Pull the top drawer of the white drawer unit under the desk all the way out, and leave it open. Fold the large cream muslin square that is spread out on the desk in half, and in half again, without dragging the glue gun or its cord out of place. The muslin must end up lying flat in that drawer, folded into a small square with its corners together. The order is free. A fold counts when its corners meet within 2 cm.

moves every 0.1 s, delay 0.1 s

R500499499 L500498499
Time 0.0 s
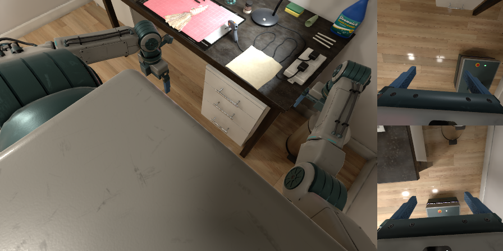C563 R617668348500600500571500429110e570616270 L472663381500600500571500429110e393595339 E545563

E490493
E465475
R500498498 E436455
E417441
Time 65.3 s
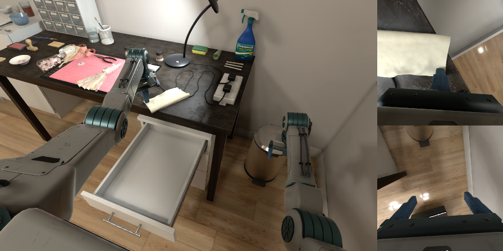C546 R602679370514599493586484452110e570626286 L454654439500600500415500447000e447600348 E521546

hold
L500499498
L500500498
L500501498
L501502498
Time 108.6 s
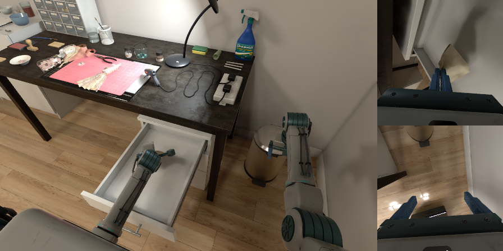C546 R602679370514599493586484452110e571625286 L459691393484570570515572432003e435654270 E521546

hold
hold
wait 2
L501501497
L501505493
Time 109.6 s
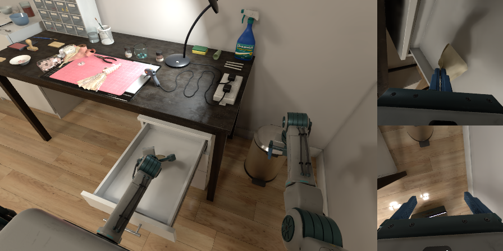C546 R602679370514599493586484452110e571625286 L460695388485570569515571431003e436655266 E521546

L507509469496500499500
L507512470495500499500
L506515471495500499500
L506517473496500499500
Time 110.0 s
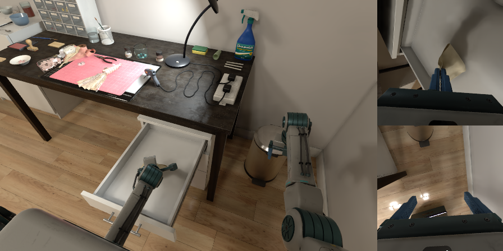C546 R602679370514599493586484452110e571625286 L462698377486574566516567428003e437655258 E521546

L506519476496500499500
L505521479496500499500
L504522482496500499500
L503522485497500499500
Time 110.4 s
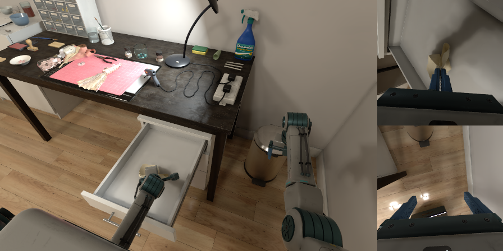C546 R602679370514599493586484452110e571625286 L464706369487578562517563424003e439655251 E521546

L502521488497500500500
L502519491497500500500
L502516493
L501512494498500499500
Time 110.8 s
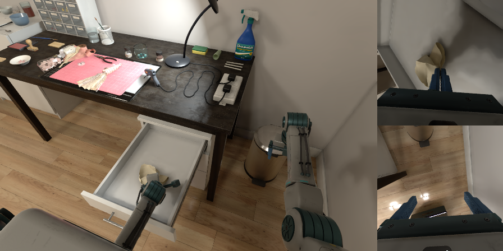C546 R602679370514599493586484452110e571625286 L465714365487580559517560422003e440655249 E521546

L501507496
hold
hold
hold
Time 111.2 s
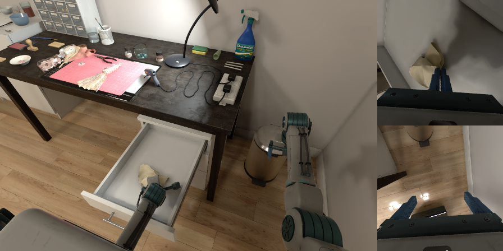C546 R602679370514599493586484452110e571625286 L465717364488581557517559421003e440655249 E521546

hold
L498494502499498500500
L497488506498495499500
L495480510496492499500
L494475513494490498500
L492470517493490498500
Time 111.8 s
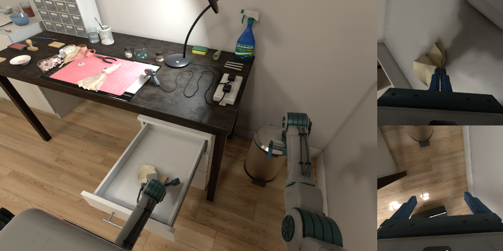C546 R602679370514599493586484452110e571625286 L465714365486582555522557420003e440655252 E521546

L491470520492491498500
L490469523492494498500
L488469525492496497500
L487469526493498497500
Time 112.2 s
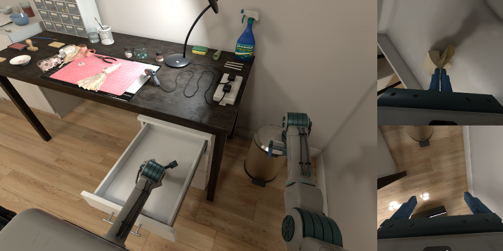C546 R602679370514599493586484452110e571625286 L461703372482587545532548419003e438655263 E521546

L487470527493500497500
L487472528494500497500
L486474529494500497500
L486478530495500498500
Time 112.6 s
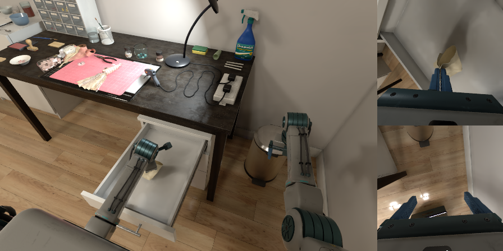C546 R602679370514599493586484452110e571625286 L457693382485592537535540415003e432652278 E521546

L486480531496500498500
L487482531496500499500
L488483529497500499500
L490486524497500499500
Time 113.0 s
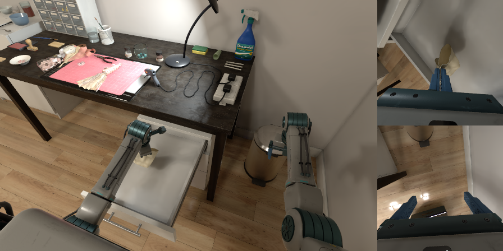C546 R602679370514599493586484452110e571625286 L452686394487594532536534413003e428648292 E521546

L492489518
L495492510
hold
L500498500
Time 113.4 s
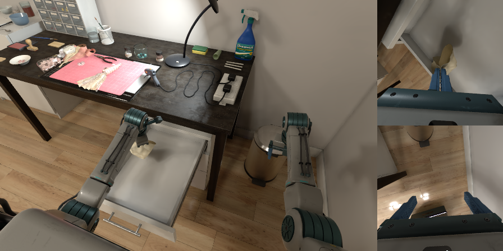C546 R602679370514599493586484452110e571625286 L449682401488595529536531412003e427644300 E521546

hold
hold
hold
hold
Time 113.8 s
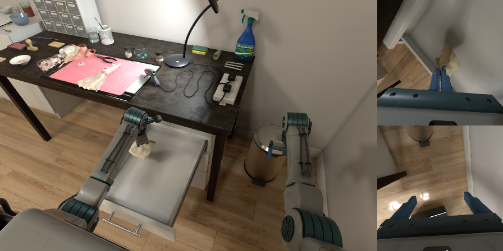C546 R602679370514599493586484452110e571625286 L449682401488595529536531412003e427644300 E521546

hold
hold
hold
hold
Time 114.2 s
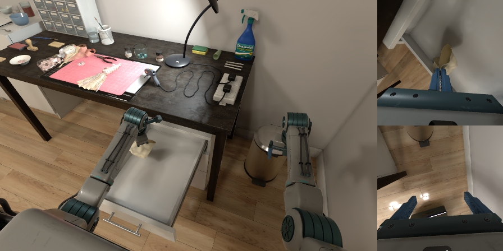C546 R602679370514599493586484452110e571625286 L449682401488595529536531412003e427644300 E521546

hold
hold
hold
hold
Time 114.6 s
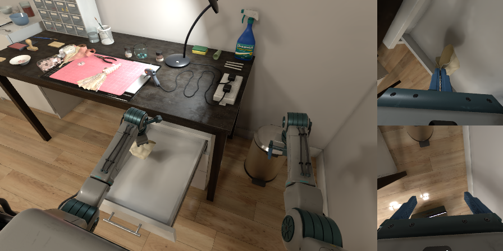C546 R602679370514599493586484452110e571625286 L449682401488595529536531412003e427644300 E521546

hold
hold
hold
hold
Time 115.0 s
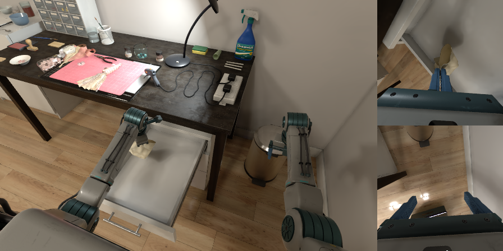C546 R602679370514599493586484452110e571625286 L449682401488595529536531412003e427644300 E521546

hold
hold
hold
hold
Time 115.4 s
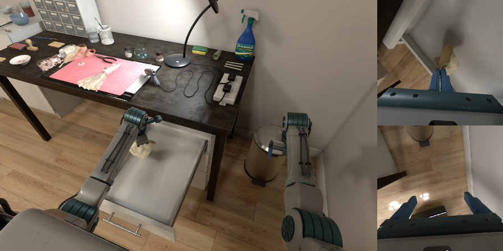C546 R602679370514599493586484452110e571625286 L449682401488595529536531412003e427644300 E521546

hold
hold
hold
hold
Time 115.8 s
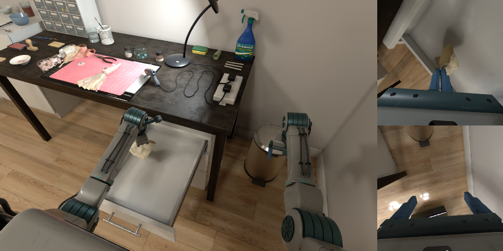C546 R602679370514599493586484452110e571625286 L449682401488595529536531412003e427644300 E521546

hold
hold
hold
hold
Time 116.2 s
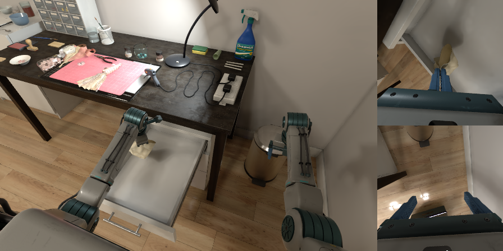C546 R602679370514599493586484452110e571625286 L449682401488595529536531412003e427644300 E521546

hold
hold
hold
hold
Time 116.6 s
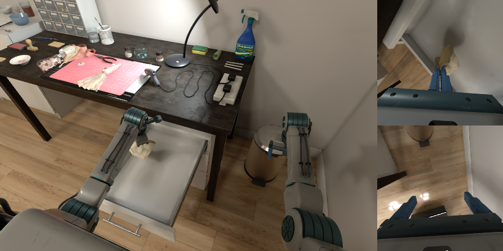C546 R602679370514599493586484452110e571625286 L449682401488595529536531412003e427644300 E521546

hold
hold
hold
L500497499
L495492501500497500500
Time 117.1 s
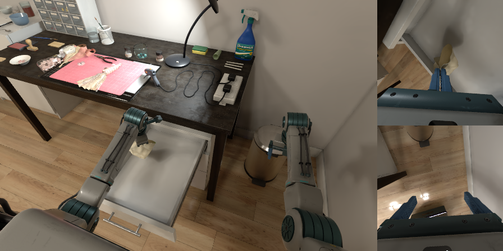C546 R602679370514599493586484452110e571625286 L449682401488595529536531412003e427644300 E521546

L489485503500494500500
L481476506500489500500
L474471508500486500500
L469470511500484500500
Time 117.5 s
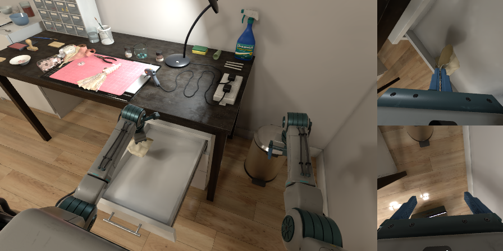C546 R602679370514599493586484452110e571625286 L445678402486595528542531415003e425642302 E521546

L465473512500483500500
L461481513500482500500
L458488514500482500500
L456495514500482500500
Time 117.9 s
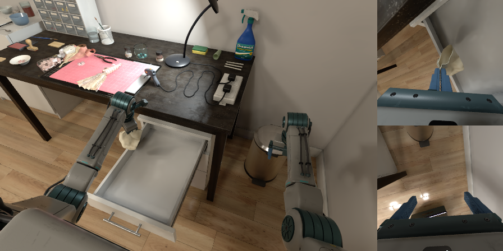C546 R602679370514599493586484452110e571625286 L433669407481595525559531425003e418637309 E521546

L457499514501483501500
L460507512501486501500
L465515511502489502500
L471521510502492503500
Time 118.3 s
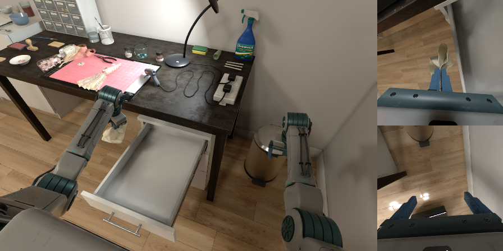C546 R602679370514599493586484452110e571625286 L418670412476595520573531439003e412631313 E521546

L477526507502494503500
L486529504503496504500
L494532501503498504500
L501533499504499504500
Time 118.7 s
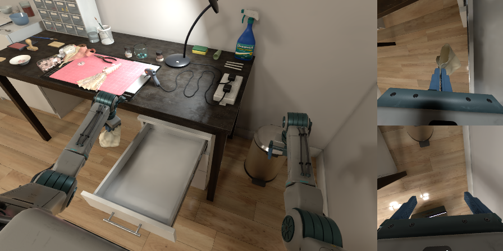C546 R602679370514599493586484452110e571625286 L408679416471594520577535446003e412630315 E521546

L504532497504500505500
L509528494503500505500
L513523491503500505500
L518516489503500505500
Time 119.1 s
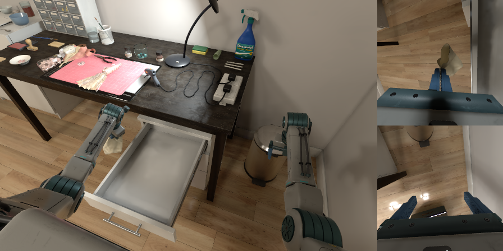C546 R602679370514599493586484452110e571625286 L409691415466591524575542448003e417634312 E521546

L522512486504500505500
L524509485504500505500
L525507485504500505500
L524507485504500505500
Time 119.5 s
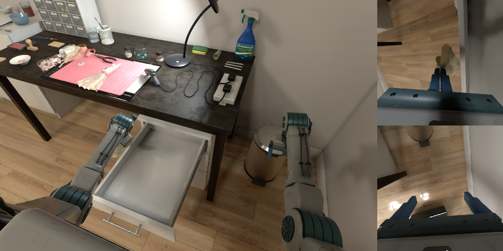C546 R602679370514599493586484452110e571625286 L415696412461588527572547450003e423639307 E521546

L524507485504500505500
L523507485504500505500
L522507485503500505500
L521510486503500505500
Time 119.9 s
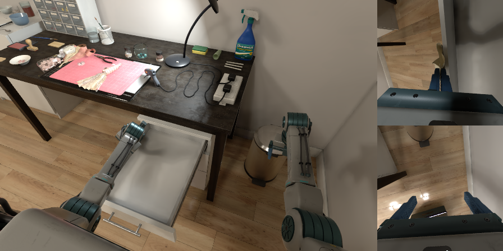C546 R602679370514599493586484452110e571625286 L425700406455584531569555453003e429644301 E521546

L519513487503500505500
L517517488503500505500
L516518489503500504500
L515519488503500503500
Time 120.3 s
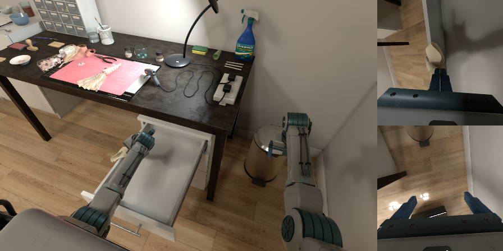C546 R602679370514599493586484452110e571625286 L432705401450580534565560455003e436647296 E521546

L515518488503500503500
L517514487502500503500
L519510486
L521507485501500502500
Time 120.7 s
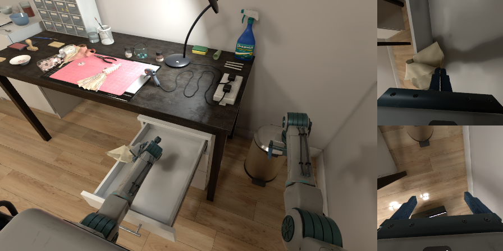C546 R602679370514599493586484452110e571625286 L436711398448577537563564456003e442650292 E521546

L521505485501500502500
L522504485
L521504485501500501500
L522503485
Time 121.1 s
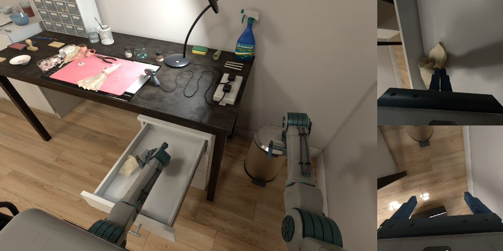C546 R602679370514599493586484452110e570625286 L445715392446575537562566457003e448651288 E521546

L522501484500500499500
L522500484
L522499485499500498500
L523499485499500498500
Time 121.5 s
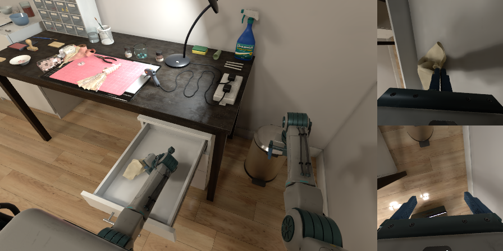C546 R602679370514599493586484452110e570625286 L452716387446575538562566457003e452652283 E521546

L523500484498500498500
L522500484
L521499485499500498500
L518499488
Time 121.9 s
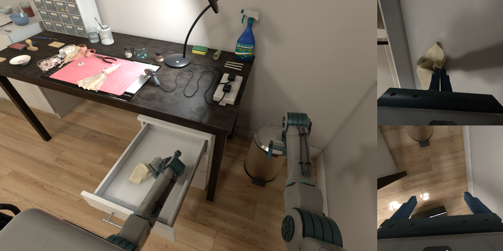C546 R602679370514599493586484452110e570625286 L461716381448577536563563456003e457653279 E521546

L513499491
L508499494
hold
hold
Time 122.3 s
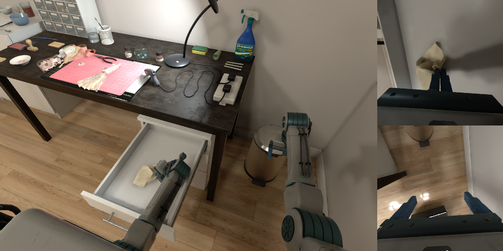C546 R602679370514599493586484452110e570625286 L466716378449578536564562456003e461653276 E521546

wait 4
L499499500
hold
hold
hold
L499498500500500500510
